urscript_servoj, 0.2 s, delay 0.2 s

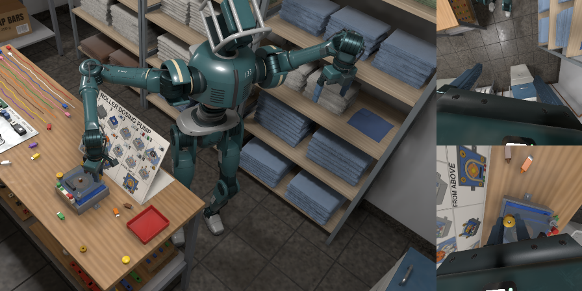R joints 94 126 -108 115 -99 77 -62, 173 -559 976, 1 -1 -100, 80 -60 1, 24. L joints 141 41 -102 85 127 -115 48, 398 232 1390, 0 0 -100, 0 100 0, 110. Torso joints 495. Base. Camera 1167 -654 2206, -59 36 -72, 40 91 12
servoj([1.6385, 2.1914, -1.8906, 2.0132, -1.7308, 1.3421, -1.0785]) # right
rq_move(200) # right
servoj([2.4602, 0.7221, -1.7728, 1.4778, 2.2213, -2.0147, 0.8389]) # left
rq_move(0) # left
set_torso([0.495])
set_base([0.000, 0.000, 0.0000])

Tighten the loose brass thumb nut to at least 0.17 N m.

servoj([1.7126, 2.2136, -1.9258, 2.0125, -1.7578, 1.3734, -0.1225]) # right
rq_move(223) # right
servoj([2.4582, 0.7290, -1.7739, 1.4907, 2.2199, -2.0082, 0.8425]) # left
set_torso([0.498])
